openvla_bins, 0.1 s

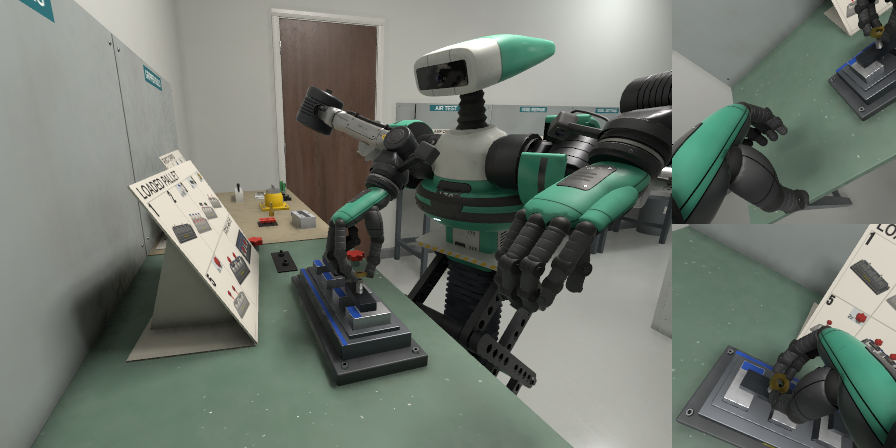R 37 75 549, 8 100 1, -95 8 -29, 18, tips 15 31 124, 24 64 125, 6 63 125, -10 43 56, -22 42 51. L 225 67 374, 0 96 26, 96 -7 27, 72, tips 15 -3 125, 21 -90 125, 4 -91 126, -13 -91 122, -28 -92 108. Base. Camera 335, 0 -96 -26

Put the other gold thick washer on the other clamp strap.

128 129 128 128 128 128 7 128 128 128 128 128 128 128 128 128 128 128 128 128 128 128 128 128 128 128 128 128 191 128 128 128 128 128 128 128 128 128 128 128 128 128 128 128 128 128 128
